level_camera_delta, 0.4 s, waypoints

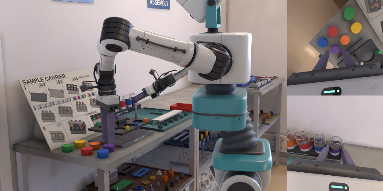R -62 390 2083, -75 50 44, 51 0 86, 46. L -138 395 1358, 0 100 0, -43 0 90, 53. Base. Camera 446, 0 17 99, 100 2 0

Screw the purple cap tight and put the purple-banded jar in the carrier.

R515457491500500500490 L500517500 B500500500
